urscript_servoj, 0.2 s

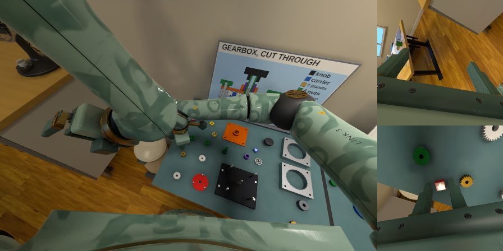R joints 82 3 -102 85 -133 91 130, 420 50 787, -1 1 -100, -95 -32 0, 31. L joints 152 -1 -134 138 156 -105 139, 291 242 1047, 3 85 -53, 20 -52 -83, 110. Torso joints 289. Base. Camera 157 4 1312, 56 3 -83, 5 -100 0
servoj([1.4323, 0.0453, -1.7724, 1.4876, -2.3265, 1.5929, 2.2724]) # right
rq_move(184) # right
servoj([2.6521, -0.0103, -2.3420, 2.4052, 2.7279, -1.8319, 2.4333]) # left
rq_move(0) # left
set_torso([0.289])
set_base([0.000, 0.000, 0.0000])

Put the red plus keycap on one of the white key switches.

servoj([1.4301, 0.0470, -1.7730, 1.4868, -2.3282, 1.5896, 2.2722]) # right
set_base([0.000, 0.000, 0.0001])
